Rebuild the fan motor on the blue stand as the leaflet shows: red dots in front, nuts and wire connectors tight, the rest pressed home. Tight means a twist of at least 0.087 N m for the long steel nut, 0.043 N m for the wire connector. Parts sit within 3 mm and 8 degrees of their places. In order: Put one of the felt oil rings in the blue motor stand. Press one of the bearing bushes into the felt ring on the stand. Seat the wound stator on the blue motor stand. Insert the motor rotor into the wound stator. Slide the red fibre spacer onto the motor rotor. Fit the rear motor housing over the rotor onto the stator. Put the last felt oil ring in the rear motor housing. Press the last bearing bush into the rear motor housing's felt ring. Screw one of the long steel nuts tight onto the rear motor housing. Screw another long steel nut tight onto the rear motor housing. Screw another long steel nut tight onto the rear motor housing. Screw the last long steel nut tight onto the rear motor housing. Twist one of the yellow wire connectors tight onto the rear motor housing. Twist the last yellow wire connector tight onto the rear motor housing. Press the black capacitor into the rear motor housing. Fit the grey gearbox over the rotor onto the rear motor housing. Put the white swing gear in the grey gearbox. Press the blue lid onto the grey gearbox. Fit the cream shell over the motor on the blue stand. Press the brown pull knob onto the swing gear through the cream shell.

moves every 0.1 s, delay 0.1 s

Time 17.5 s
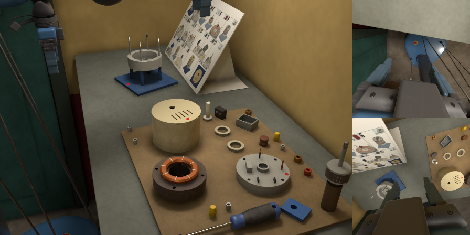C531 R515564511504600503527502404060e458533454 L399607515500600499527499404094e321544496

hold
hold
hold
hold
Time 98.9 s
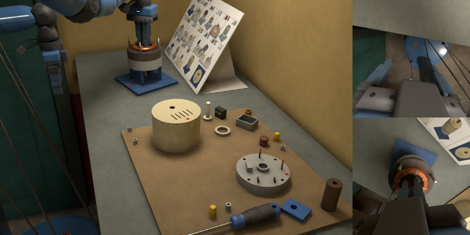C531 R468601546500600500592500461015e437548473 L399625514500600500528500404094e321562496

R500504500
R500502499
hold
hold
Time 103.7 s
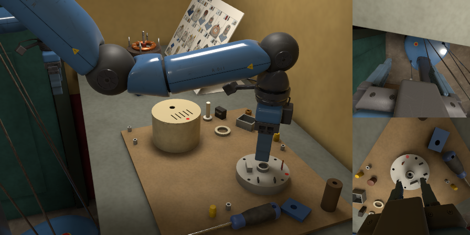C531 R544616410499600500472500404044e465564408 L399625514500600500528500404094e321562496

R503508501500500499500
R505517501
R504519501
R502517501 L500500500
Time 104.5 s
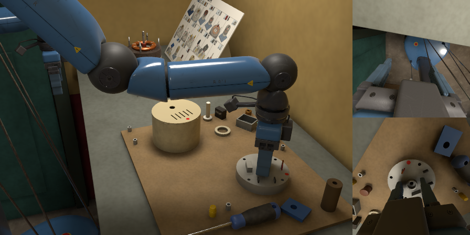C531 R546627410500600500472500404044e466564408 L399625514500600500528500404094e321562496

hold
R500500500500500500473
hold
R501500501
hold
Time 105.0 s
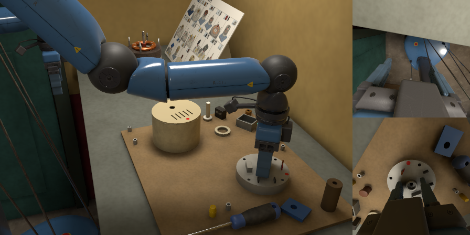C531 R546627410500600500472500404037e466564408 L399625514500600500528500404094e321562496

R500500500
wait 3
R500492503500498500500
R501483509500494500500
R503474525500482499500
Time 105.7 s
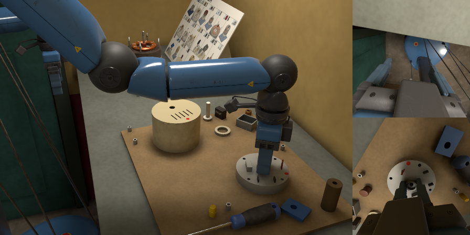C531 R546627411500600500472500404027e466564408 L399625514500600500528500404094e321562496

R503470542499471500500
R501471553499465500500
R499474556500463500500
R496476555500463500500
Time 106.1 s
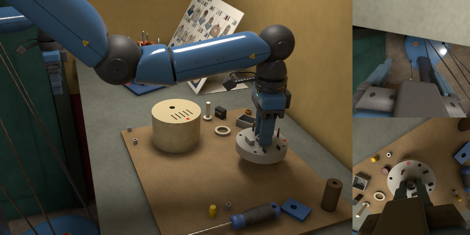C531 R547615427501600499512499401027e468562415 L399625514500600500528500404094e321562496

R494477555500463500500
R491478554500463500500
R489479554500463501500
R486479554500463501500
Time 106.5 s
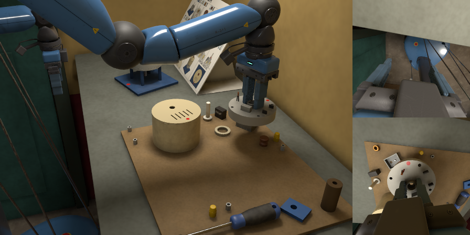C531 R544606452501600499565499424027e469558427 L399625514500600500528500404094e321562496

R483480552500463500500
R480481552501463500500
R477482551500463500500
R475482550500463500500
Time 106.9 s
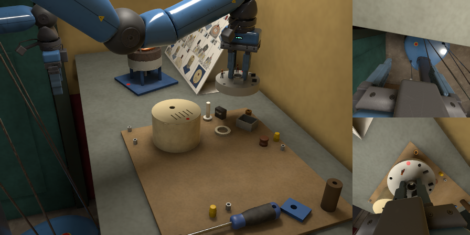C531 R537598475500600500596500471027e468555438 L399625514500600500528500404094e321562496

R472481550500462500500
R469482549500462500500
R467483548500463500500
R464483547500463501500
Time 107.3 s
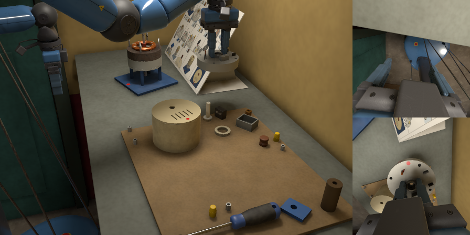C531 R526591495501600499597500522027e463551450 L399625514500600500528500404094e321562496

R462485545500463500500
R460485543502463498500
R458485541503463497500
R457485539503464496500
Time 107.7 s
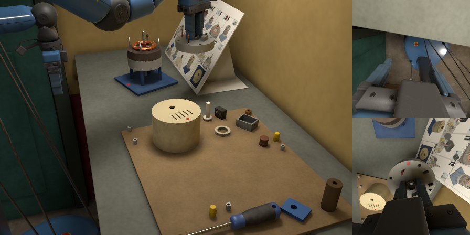C531 R508584518502600501564498577027e456549460 L399625514500600500528500404094e321562496

R456485537503464496500
R455488535503463497500
R453491534502463497500
R453496531499464498500
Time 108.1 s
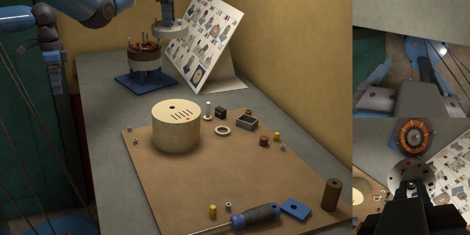C531 R490579533505600506519493598027e446550467 L399625514500600500528500404094e321562496

R456500526496468500500
R469504516494478502500
R485506507493489503500
R495504502
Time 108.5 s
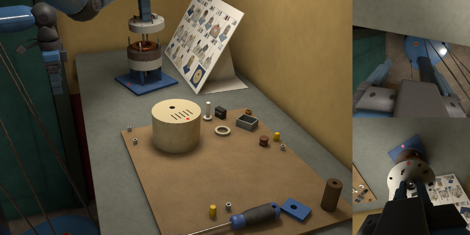C531 R469579545503600504466498594027e438546474 L398625514500600500528500404094e321562496

R500500500499500501500
hold
R500498499500500500500
hold
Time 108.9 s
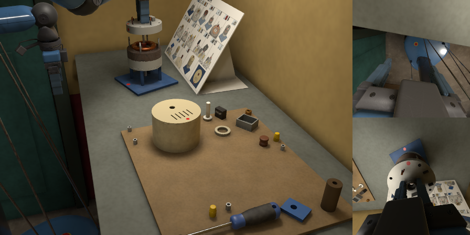C531 R468581546500600500463500593027e438544476 L399625514500600500528500404094e321562496

R499501499
R499503499
R499504499
R499504499
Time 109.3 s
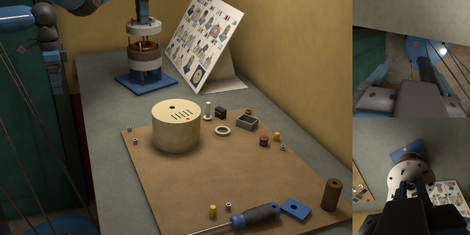C531 R468582546500600500463501593027e438545475 L399625514500600500528500404094e321562496

R499504499
R499503500
R498503500
R498504499
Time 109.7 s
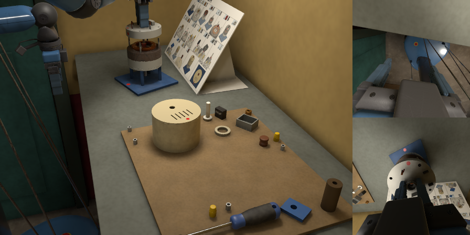C531 R468584546500600500463501593027e437546475 L399625514500600500528500404094e321562496

R499504498500500501500
R500503499
R500503499
R499503500
